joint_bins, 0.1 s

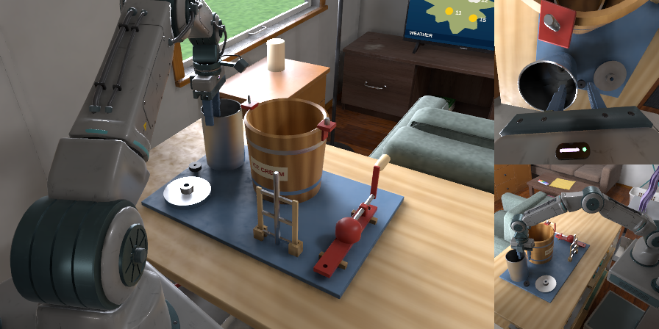R joints -36 59 5 60 -5 62 100, 583 416 179, -1 0 -100, -86 -51 1, 40. Torso joints 580. Base. Camera -44 -383 705, 56 61 -56, 71 -70 -5

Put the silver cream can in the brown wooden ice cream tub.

128 130 128 128 128 126 128 94 128 128 128 128
